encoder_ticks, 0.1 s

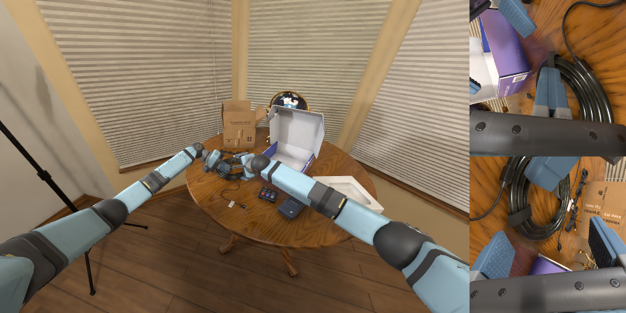R joints 63 2 -74 69 -142 44 -61, 730 157 93, 58 54 -60, 44 41 80, 94. L joints 46 30 -37 67 100 -74 18, 730 232 63, 9 -84 -53, -5 53 -85, 0. Torso joints 205. Camera 153 25 545, 80 23 -55, 28 -96 0
2769,2074,1203,2835,427,2547,1348,94,2575,2386,1623,2813,3183,1205,2253,0,205

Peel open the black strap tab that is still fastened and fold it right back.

2757,2060,1206,2814,382,2551,1388,94,2589,2364,1615,2768,3189,1178,2209,0,205
